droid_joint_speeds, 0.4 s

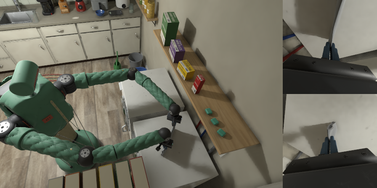R joints 90 -12 -92 41 -97 81 -42, 976 286 135, 18 1 -98, -98 -9 -18, 5. L joints 84 52 -82 75 80 -83 -62, 954 504 134, 18 2 -98, -98 -9 -18, 4. Torso joints 671. Camera 1009 -177 1330, -30 53 -79, 86 51 2

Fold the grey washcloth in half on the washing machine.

[-0.05, 0.24, -0.07, 0.62, -0.07, -0.03, 0.40, 1.00, -0.11, 0.22, -0.02, 0.39, -0.04, 0.08, 0.19, 1.00, -0.004]
